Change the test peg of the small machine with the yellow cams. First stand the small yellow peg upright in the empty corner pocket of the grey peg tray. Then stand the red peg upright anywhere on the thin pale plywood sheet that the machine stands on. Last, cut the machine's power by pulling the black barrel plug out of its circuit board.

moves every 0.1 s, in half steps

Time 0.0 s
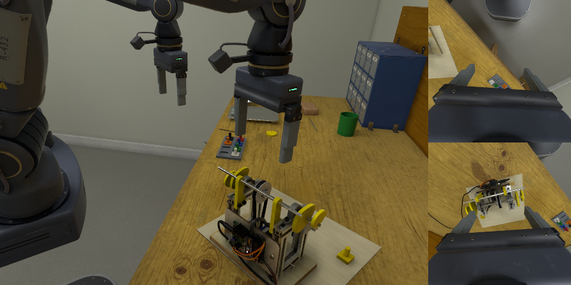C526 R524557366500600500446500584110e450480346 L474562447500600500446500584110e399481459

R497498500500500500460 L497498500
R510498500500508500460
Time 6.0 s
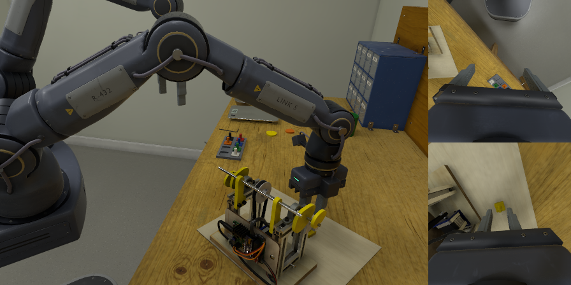C526 R558610379500600500592500539032e488516370 L474562447500600500446500584110e399481459

R496536499
R496522499
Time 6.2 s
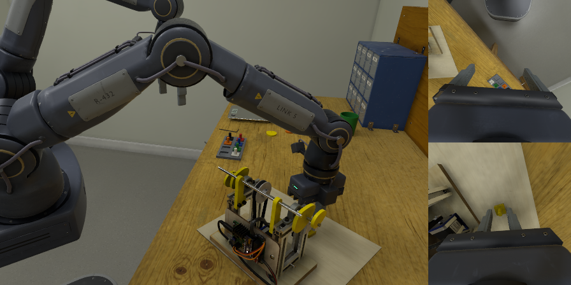C526 R557614379499600500592500539032e489518370 L474562447500600500446500584110e399481459

hold
hold
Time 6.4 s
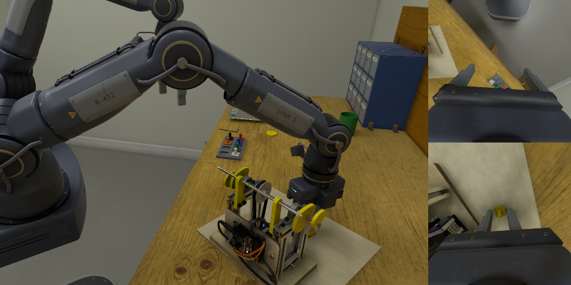C526 R557615379500600500592500539032e489518370 L474562447500600500446500584110e399481459

R497496500500500500468
hold
hold
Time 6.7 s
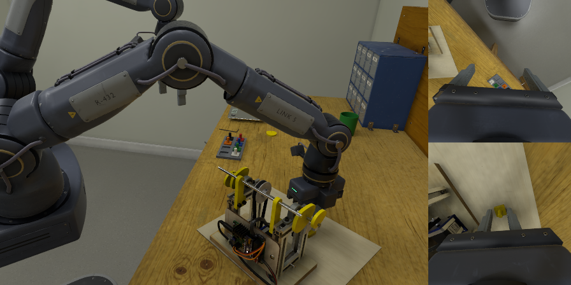C526 R557615379500600500592500539031e489518370 L474562447500600500446500584110e399481459

hold
hold
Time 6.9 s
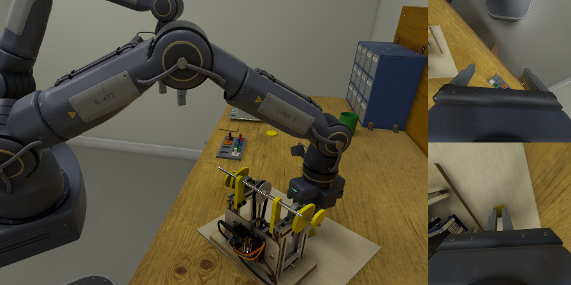C526 R557615379500600500592500539009e489518370 L474562447500600500446500584110e399481459

hold
hold
hold
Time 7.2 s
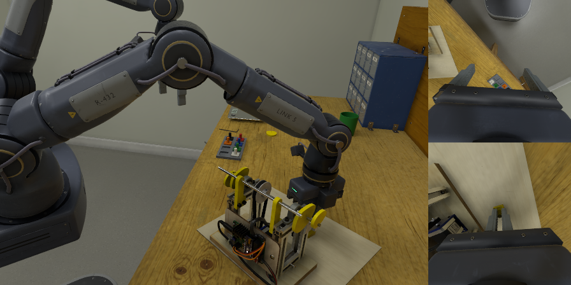C526 R557615379500600500592500539009e489518370 L474562447500600500446500584110e399481459

R499474502500496500500 L495510516507498490460
R501446506500490500500 L490520533514494481460
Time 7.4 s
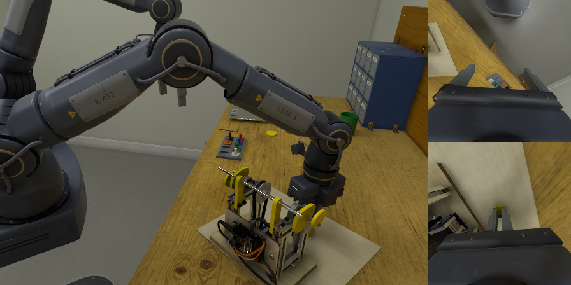C526 R558612379499600500591500540009e489518370 L473564449504600503445499584110e398480459

R492424524501484498500 L483528545519492474460
R477420543501480498500 L483532550521490473500
